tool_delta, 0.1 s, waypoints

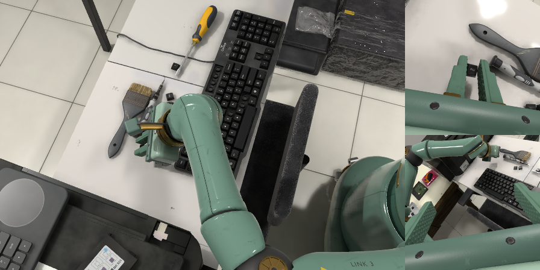R 262 458 472, -69 52 -51, -48 21 86, 110. L -144 801 301, -59 81 4, 6 -1 100, 16. Camera 851, -2 93 38, 100 2 0

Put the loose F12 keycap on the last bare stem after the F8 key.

R500500500500500500500 L492511495500501500497
